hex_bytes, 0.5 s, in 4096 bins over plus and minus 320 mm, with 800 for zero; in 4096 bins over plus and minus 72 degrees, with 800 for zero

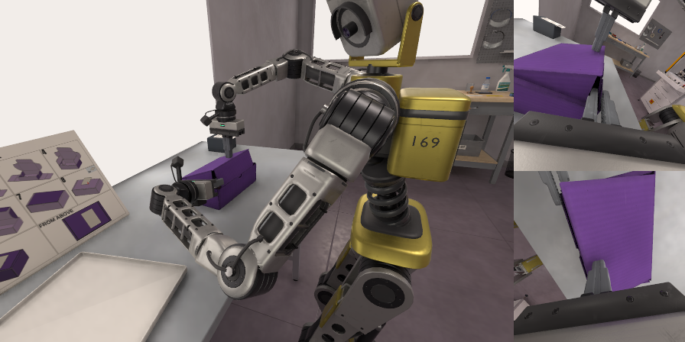R -107 295 834, 0 100 0, -89 0 46, 0. L -133 343 710, 48 20 85, 87 -19 -45, 8. Base. Camera 438, -1 40 92, 100 3 0

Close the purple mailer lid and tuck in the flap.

8057D6887800800800FF583F80F73A81E77C805EAF800800800
